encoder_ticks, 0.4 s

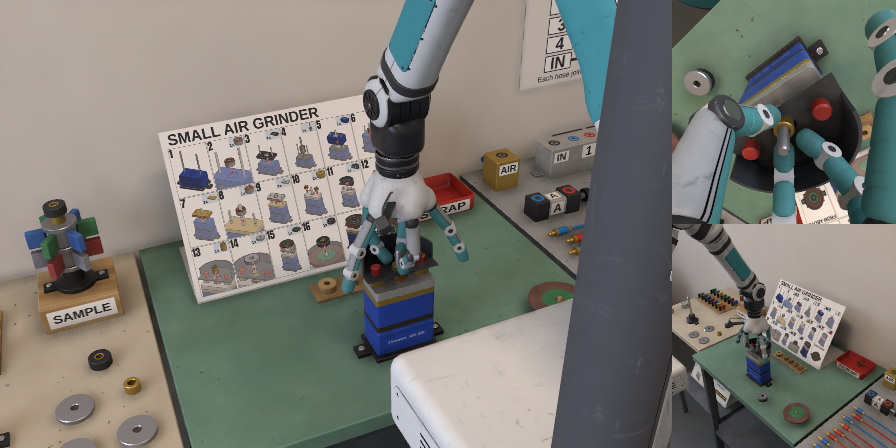R joints -3 30 117 0 33 4, 525 30 161, 0 0 -100, 100 -2 0, 21, tips 0 -18 146, 90 -29 144, 10 15 146, -11 15 146, -91 -30 145. Torso joints 830. Base. Camera -272 417 775, 80 -29 -53, -37 -93 -5
2008,2393,3376,2052,2423,2098,21,0,-18,146,90,-29,144,10,15,146,-11,15,146,-91,-30,145,830,0,0,2048

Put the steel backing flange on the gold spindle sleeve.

2009,2386,3378,2052,2428,2098,28,0,-22,146,108,-35,132,12,18,146,-13,19,146,-111,-37,130,830,0,0,2048
